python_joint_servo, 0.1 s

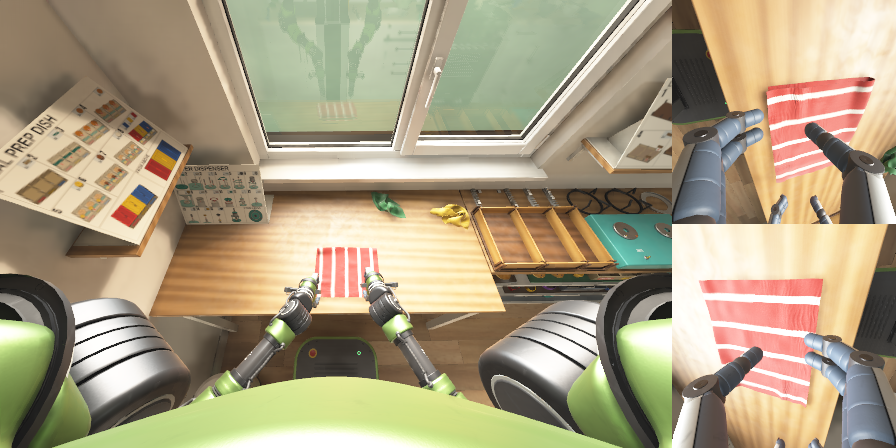R joints -26 -31 110 -36 -28 -134, 367 -124 877, 30 7 -95, -95 -8 -30, 45, tips 0 -32 146, 12 30 147, -12 30 147. L joints -38 -31 111 -42 -32 -123, 344 78 879, 28 -14 -95, 95 -13 30, 45, tips 0 32 146, 12 -30 147, -12 -30 147. Torso joints 767. Base. Head 0 58. Camera 99 0 1758, 53 0 -85, 0 -100 0
right.servo_j([-0.459, -0.536, 1.925, -0.632, -0.490, -2.331])
right.gripper.move(0.045)
right.move_thumb(0.000, -0.032, 0.146)
right.move_index(0.012, 0.030, 0.147)
right.move_middle(-0.012, 0.030, 0.147)
left.servo_j([-0.657, -0.542, 1.936, -0.730, -0.556, -2.140])
left.gripper.move(0.045)
left.move_thumb(0.000, 0.032, 0.146)
left.move_index(0.012, -0.030, 0.147)
left.move_middle(-0.012, -0.030, 0.147)
torso.move(0.767)
base.move(0.000, 0.000, 0.000)
head.move(-0.001, 1.013)

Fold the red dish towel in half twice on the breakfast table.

right.servo_j([-0.484, -0.540, 1.897, -0.809, -0.318, -2.227])
right.move_index(0.012, 0.031, 0.147)
left.servo_j([-0.627, -0.595, 1.936, -0.892, -0.352, -2.070])
